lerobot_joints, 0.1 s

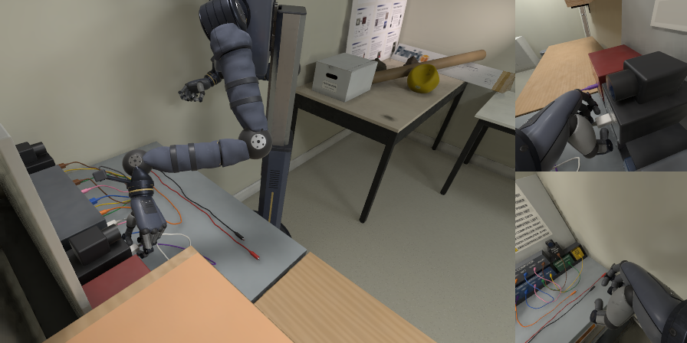R joints -42 4 11 125 73 -54 -9, 281 -122 223, 3 85 -53, 100 -4 0, 15, tips 17 25 106, 18 68 107, 6 44 74, -10 40 66, -21 39 59. L joints -26 25 27 102 -13 -90 134, 221 632 155, 26 38 -89, 80 -60 -2, 17, tips 18 -24 107, 17 -68 108, 6 -43 68, -10 -41 60, -22 -40 54. Torso joints 881. Base. Camera -90 1106 786, 4 -81 -59, -99 -9 6
{"right_j1.pos": -41.7, "right_j2.pos": 3.9, "right_j3.pos": 11.0, "right_j4.pos": 125.3, "right_j5.pos": 73.0, "right_j6.pos": -54.3, "right_j7.pos": -8.7, "right_grip.pos": 16, "right_thumb_x.pos": 17.4, "right_thumb_y.pos": 25.4, "right_thumb_z.pos": 106.2, "right_index_x.pos": 17.6, "right_index_y.pos": 67.8, "right_index_z.pos": 107.4, "right_middle_x.pos": 6.3, "right_middle_y.pos": 43.6, "right_middle_z.pos": 74.0, "right_ring_x.pos": -9.8, "right_ring_y.pos": 40.2, "right_ring_z.pos": 65.8, "right_little_x.pos": -21.0, "right_little_y.pos": 39.4, "right_little_z.pos": 59.1, "left_j1.pos": -26.3, "left_j2.pos": 25.5, "left_j3.pos": 27.5, "left_j4.pos": 101.7, "left_j5.pos": -12.6, "left_j6.pos": -90.5, "left_j7.pos": 134.1, "left_grip.pos": 18, "left_thumb_x.pos": 18.0, "left_thumb_y.pos": -23.8, "left_thumb_z.pos": 107.0, "left_index_x.pos": 17.1, "left_index_y.pos": -68.2, "left_index_z.pos": 107.8, "left_middle_x.pos": 6.2, "left_middle_y.pos": -43.4, "left_middle_z.pos": 68.0, "left_ring_x.pos": -10.1, "left_ring_y.pos": -41.0, "left_ring_z.pos": 59.5, "left_little_x.pos": -22.3, "left_little_y.pos": -40.4, "left_little_z.pos": 53.8, "t1.pos": 881.5, "forward.pos": 0.0, "left.pos": 0.0, "turn_left.pos": 0.0}

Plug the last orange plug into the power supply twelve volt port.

{"right_j1.pos": -41.7, "right_j2.pos": 3.9, "right_j3.pos": 11.0, "right_j4.pos": 125.3, "right_j5.pos": 73.0, "right_j6.pos": -54.3, "right_j7.pos": -8.8, "right_grip.pos": 15, "right_thumb_x.pos": 18.0, "right_thumb_y.pos": 25.4, "right_thumb_z.pos": 106.6, "right_index_x.pos": 17.6, "right_index_y.pos": 67.8, "right_index_z.pos": 107.3, "right_middle_x.pos": 6.3, "right_middle_y.pos": 43.5, "right_middle_z.pos": 73.3, "right_ring_x.pos": -9.8, "right_ring_y.pos": 40.1, "right_ring_z.pos": 65.8, "right_little_x.pos": -21.5, "right_little_y.pos": 39.4, "right_little_z.pos": 58.5, "left_j1.pos": -26.9, "left_j2.pos": 25.2, "left_j3.pos": 27.9, "left_j4.pos": 103.2, "left_j5.pos": -12.6, "left_j6.pos": -91.2, "left_j7.pos": 133.8, "left_grip.pos": 16, "left_thumb_x.pos": 17.0, "left_thumb_y.pos": -25.8, "left_thumb_z.pos": 106.0, "left_index_x.pos": 17.0, "left_index_y.pos": -68.6, "left_index_z.pos": 107.7, "left_middle_x.pos": 6.2, "left_middle_y.pos": -43.4, "left_middle_z.pos": 73.0, "left_ring_x.pos": -10.1, "left_ring_y.pos": -41.0, "left_ring_z.pos": 63.7, "left_little_x.pos": -21.3, "left_little_y.pos": -39.6, "left_little_z.pos": 57.1, "t1.pos": 881.5, "forward.pos": 0.1, "left.pos": 0.0, "turn_left.pos": 0.0}
